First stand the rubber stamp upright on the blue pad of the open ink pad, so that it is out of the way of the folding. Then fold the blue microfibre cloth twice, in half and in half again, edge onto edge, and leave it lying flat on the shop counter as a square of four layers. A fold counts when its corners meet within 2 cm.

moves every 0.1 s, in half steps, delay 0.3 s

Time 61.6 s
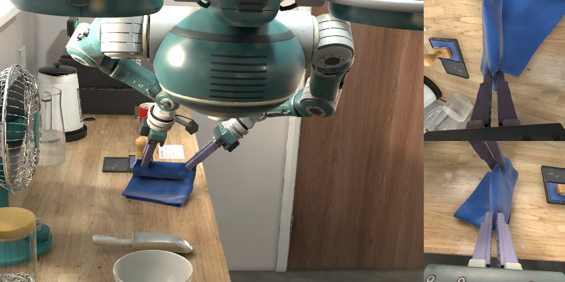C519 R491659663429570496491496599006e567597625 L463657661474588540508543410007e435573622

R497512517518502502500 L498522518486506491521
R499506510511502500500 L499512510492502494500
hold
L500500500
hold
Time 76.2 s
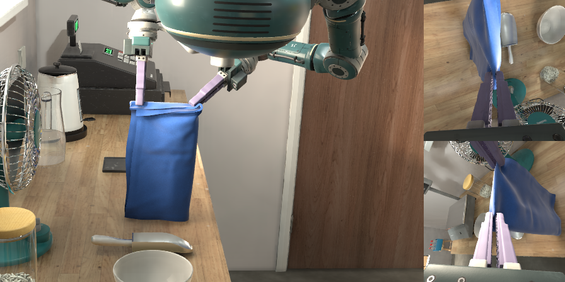C519 R493604617436550442500576565005e577573618 L464605616500596472500472404006e417530611

R500500500
hold
hold
hold
hold
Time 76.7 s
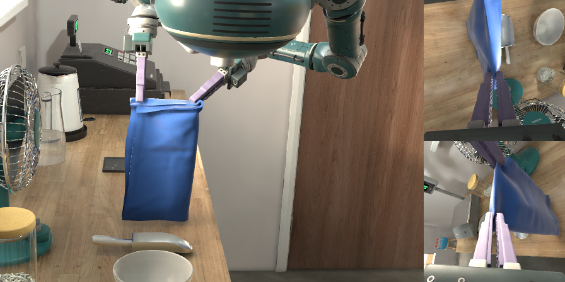C519 R494602616436548440499578563005e576572619 L465603616500596471501471404006e416529610

hold
hold
hold
hold
hold
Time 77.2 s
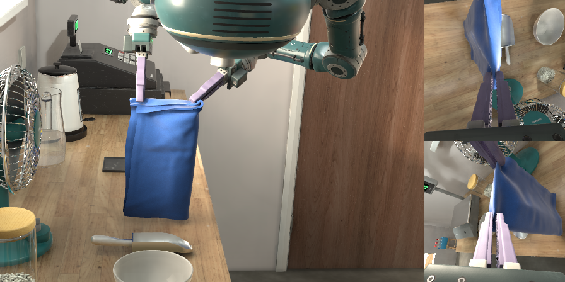C519 R494602616436548440499578563005e576572619 L465603616500596471501471404006e416529610

hold
hold
hold
hold
hold
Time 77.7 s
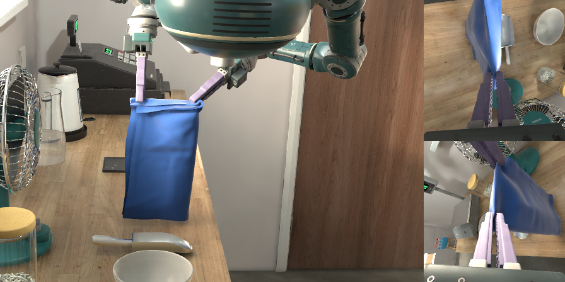C519 R494602616436548440499578563005e576572619 L465603616500596471501471404006e416529610

R500506523511500500500 L500510523504500501500
R500514545525500500500 L500518545508500500500
R500514559534500500500 L500518559511500500500
R500512562540500500500 L498514564511500500500
R500508565542500500500 L500510565514500500500e515494516
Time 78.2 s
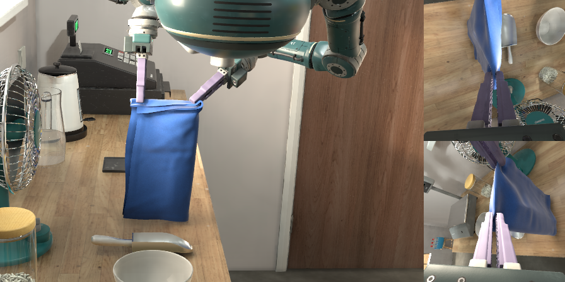C519 R494603619436552443499574567005e576572619 L465604619500596473501473404006e417530611

R501508564542500500500 L500508562514500500500
R500512562541500502500 L498512561516500501500
R500516559541500502500 L498518561517500500500
R500524559542502500500 L500524559517500500500
R500530559542502500500 L498530558517498500500
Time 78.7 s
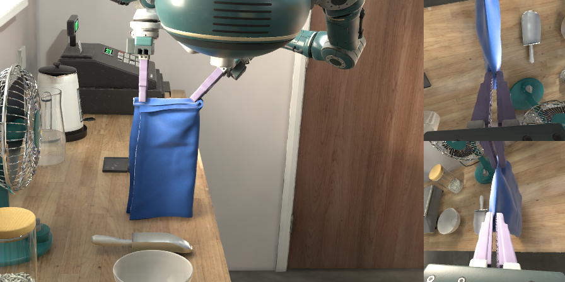C519 R493606635436568464499545589004e576568623 L465608635500599483501483401006e421530615

R500538557540500500500 L500538557517500500500
R500546554540500500500 L498546555517500500500
R500554551540502500500 L498552552517500500500
R500558548537502500500 L500556548516500501500
R500558545534500500500 L500556545514500500500
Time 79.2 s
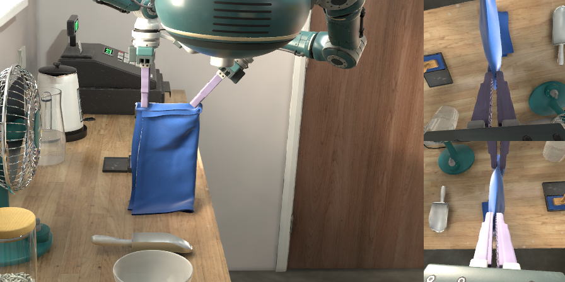C519 R493614651436576491498511599004e576568623 L464616650500600497501497400006e425534618

R501558541531500500500 L498556541514500500500
R500556528523502500500 L498554530511500500500
R501550518514502500500 L498548518
R501542507508502500500 L500540508
R500530500 L500532500503500500500
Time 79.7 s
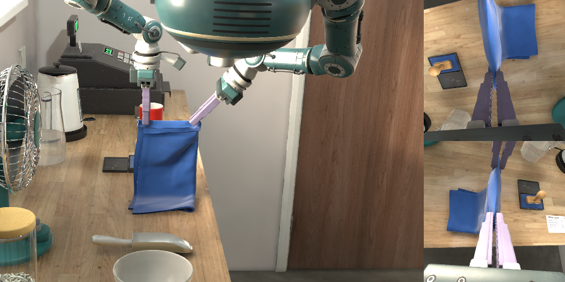C519 R493629662435575514498481598004e574572620 L464631662500600508501508400006e432543621

R500518497 L500518497
hold
hold
hold
hold
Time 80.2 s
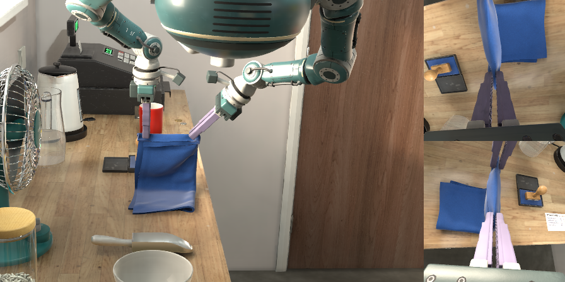C519 R493637664435574518499476597004e571575618 L464639663500599510501510401006e435548621

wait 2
R503480500499500499500 L501480501500502500500
R504456499496502499500 L504458501500504500500
R507438499492504500500 L506438503500504500500
R506428497490506501500 L506428500500506500500
R504422496489506500500 L504422501497506500500
R503422494486506500500 L501420501497506500500
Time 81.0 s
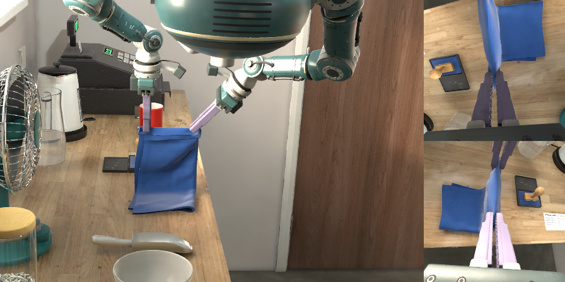C519 R494631663436575517500478598004e573574619 L465633663500599510500510401006e434546621

R501424496484506501500 L501424501496506501500e493454501
R501428496484506501500e503480517 L500428500496506501500
R500432497487506501500 L500434503497506500500
R499444496487504501500 L500444500497506500500
R500454497489504500500 L499454501496504501500
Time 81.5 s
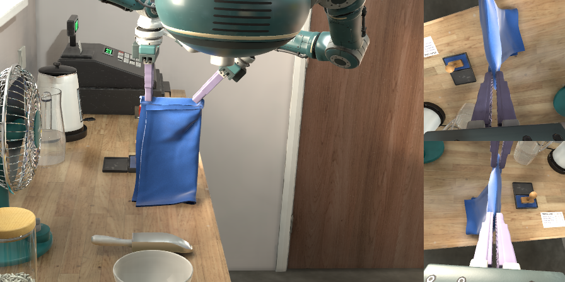C519 R495611662436576512506490599004e578567623 L466612664500600508495508400006e429535621

R499466496492502500500 L500466500496504501500
R500482497494502500500 L500482500
L500494500
R500500500
hold
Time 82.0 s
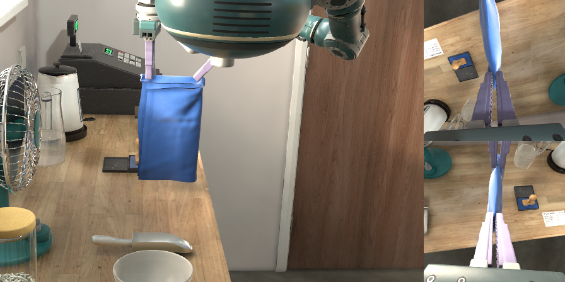C519 R494598661436577507509499600004e578563626 L466600664500600506491506401006e429528621

hold
hold
hold
hold
hold
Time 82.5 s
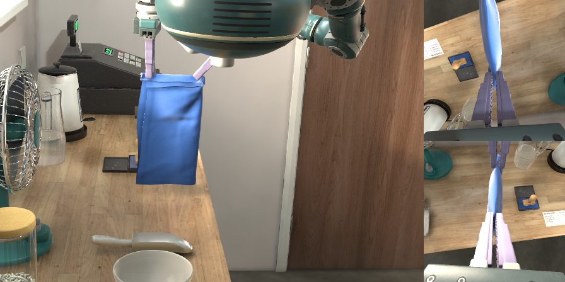C519 R494598661436577506509500600004e578563627 L466600664500600505491506401006e429528621

hold
hold
hold
hold
hold
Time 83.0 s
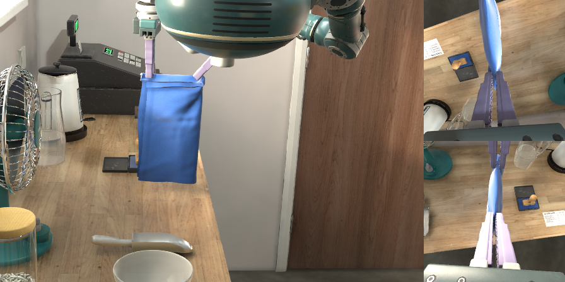C519 R494598661436577506509500600004e578563627 L466600664500600505491506401006e429528621

hold
hold
hold
hold
hold
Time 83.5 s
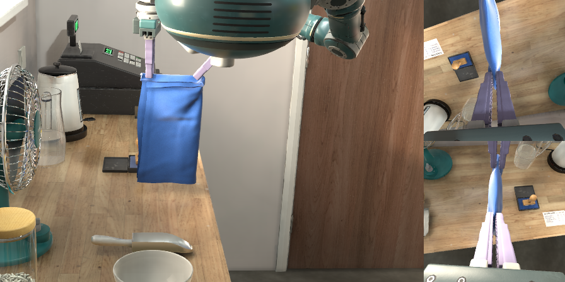C519 R494598661436577506509500600004e578563627 L466600664500600506491506401006e429528621

hold
hold
hold
hold
hold
